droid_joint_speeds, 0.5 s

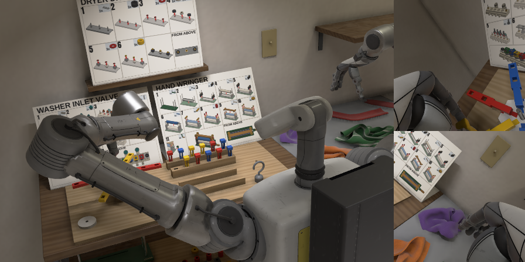R joints 154 118 -122 97 -82 84 -172, 460 -513 250, 0 0 -100, 100 0 0, 104, tips 9 -10 133, 25 112 135, 7 113 135, -11 113 131. L joints 138 81 -124 130 84 -87 120, 560 353 183, 5 2 -100, -57 -82 -4, 4, tips 16 -37 134, 18 -64 135, 7 -49 68, -12 -46 60. Torso joints 540. Base. Camera -627 596 826, 82 -39 -42, -46 -89 -8

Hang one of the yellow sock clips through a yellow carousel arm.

[0.00, 0.00, 0.00, 0.00, 0.00, 0.00, 0.00, 0.00, 0.000, 0.000, 0.000, 0.000, 0.000, 0.000, 0.000, 0.000, 0.000, 0.000, 0.000, 0.000, -0.05, -0.01, -0.01, 0.02, -0.05, 0.03, 0.05, 1.00, 0.001, 0.000, 0.000, 0.000, 0.000, 0.000, 0.000, 0.000, 0.000, 0.000, 0.000, 0.000, 0.000, 0.000, 0.000, 0.000]
